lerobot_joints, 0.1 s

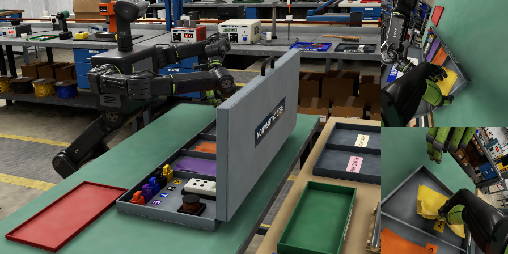R joints 97 30 -96 75 -64 63 126, 561 -89 60, 14 -10 -99, 0 100 -10, 0, tips 15 39 125, 24 47 125, 6 50 127, -10 43 56, -22 41 51. L joints 100 40 -90 116 88 -51 -18, 447 24 112, 41 0 -91, 1 100 0, 50, tips 15 -14 124, 24 -79 125, 6 -79 125, -10 -40 66, -21 -39 60. Torso joints 296. Base. Camera 1189 -1685 679, -43 84 -34, 90 44 -5
{"right_j1.pos": 96.9, "right_j2.pos": 30.5, "right_j3.pos": -95.8, "right_j4.pos": 74.6, "right_j5.pos": -64.1, "right_j6.pos": 63.1, "right_j7.pos": 126.2, "right_grip.pos": 0, "right_thumb_x.pos": 14.6, "right_thumb_y.pos": 39.0, "right_thumb_z.pos": 125.4, "right_index_x.pos": 24.2, "right_index_y.pos": 47.4, "right_index_z.pos": 124.8, "right_middle_x.pos": 6.2, "right_middle_y.pos": 49.6, "right_middle_z.pos": 126.7, "right_ring_x.pos": -10.0, "right_ring_y.pos": 43.2, "right_ring_z.pos": 55.9, "right_little_x.pos": -21.7, "right_little_y.pos": 41.4, "right_little_z.pos": 50.9, "left_j1.pos": 100.2, "left_j2.pos": 40.1, "left_j3.pos": -89.6, "left_j4.pos": 116.0, "left_j5.pos": 87.7, "left_j6.pos": -51.2, "left_j7.pos": -18.2, "left_grip.pos": 52, "left_thumb_x.pos": 14.9, "left_thumb_y.pos": -14.4, "left_thumb_z.pos": 124.5, "left_index_x.pos": 23.8, "left_index_y.pos": -78.9, "left_index_z.pos": 125.3, "left_middle_x.pos": 6.3, "left_middle_y.pos": -79.1, "left_middle_z.pos": 125.3, "left_ring_x.pos": -10.0, "left_ring_y.pos": -40.2, "left_ring_z.pos": 66.1, "left_little_x.pos": -21.5, "left_little_y.pos": -39.0, "left_little_z.pos": 59.5, "t1.pos": 296.4, "forward.pos": 0.0, "left.pos": 0.0, "turn_left.pos": 0.0}

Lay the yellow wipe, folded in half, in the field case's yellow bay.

{"right_j1.pos": 96.5, "right_j2.pos": 31.2, "right_j3.pos": -96.1, "right_j4.pos": 75.2, "right_j5.pos": -64.5, "right_j6.pos": 62.8, "right_j7.pos": 125.9, "right_grip.pos": 0, "right_thumb_x.pos": 16.6, "right_thumb_y.pos": 58.0, "right_thumb_z.pos": 116.9, "right_index_x.pos": 21.2, "right_index_y.pos": 43.4, "right_index_z.pos": 122.3, "right_middle_x.pos": 5.7, "right_middle_y.pos": 42.6, "right_middle_z.pos": 120.7, "right_ring_x.pos": -10.0, "right_ring_y.pos": 42.2, "right_ring_z.pos": 58.9, "right_little_x.pos": -21.2, "right_little_y.pos": 39.9, "right_little_z.pos": 54.4, "left_j1.pos": 100.2, "left_j2.pos": 40.1, "left_j3.pos": -89.6, "left_j4.pos": 116.0, "left_j5.pos": 87.7, "left_j6.pos": -51.2, "left_j7.pos": -18.2, "left_grip.pos": 52, "left_thumb_x.pos": 14.9, "left_thumb_y.pos": -14.1, "left_thumb_z.pos": 124.6, "left_index_x.pos": 23.7, "left_index_y.pos": -79.0, "left_index_z.pos": 125.3, "left_middle_x.pos": 6.3, "left_middle_y.pos": -79.1, "left_middle_z.pos": 125.2, "left_ring_x.pos": -10.1, "left_ring_y.pos": -40.4, "left_ring_z.pos": 65.7, "left_little_x.pos": -21.0, "left_little_y.pos": -39.0, "left_little_z.pos": 58.9, "t1.pos": 296.4, "forward.pos": 0.0, "left.pos": 0.0, "turn_left.pos": 0.0}
